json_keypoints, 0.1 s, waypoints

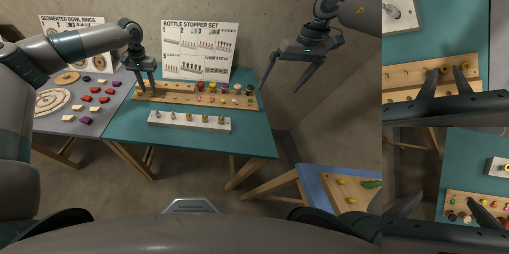R 567 -356 149, 0 1 -100, 13 99 1, 128. L 685 217 46, 0 0 -100, 13 99 0, 42. Base. Camera 130 -1 471, 59 0 -80, 0 -100 0
{"right": {"points": [566.3, -356.8, 268.7, 557.5, -429.5, 148.3, 576.1, -282.7, 149.2]}, "left": {"points": [685.1, 216.6, 166.4, 689.5, 247.5, 46.5, 681.2, 186.0, 46.4]}, "base": [0.0, 0.0, 0.000]}

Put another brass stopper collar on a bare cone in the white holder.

{"right": {"points": [566.0, -357.0, 268.4, 557.2, -429.7, 147.9, 575.8, -282.9, 148.9]}, "left": {"points": [685.8, 212.5, 152.4, 689.3, 243.5, 32.5, 681.4, 182.0, 32.4]}, "base": [-0.2, -0.2, 0.000]}
